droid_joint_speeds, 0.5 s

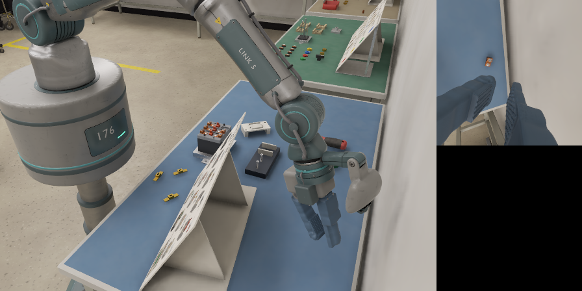R joints 1 63 70 -12 23 113, 814 -38 193, 40 -9 -91, 88 -23 41, 19. Torso joints 429. Base. Camera 884 -535 732, -45 69 -57, 84 54 -2

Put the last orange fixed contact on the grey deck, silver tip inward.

[0.01, 0.49, -0.43, -0.02, -0.06, 0.02, 0.79, 0.000, 0.000, 0.000, 0.000]
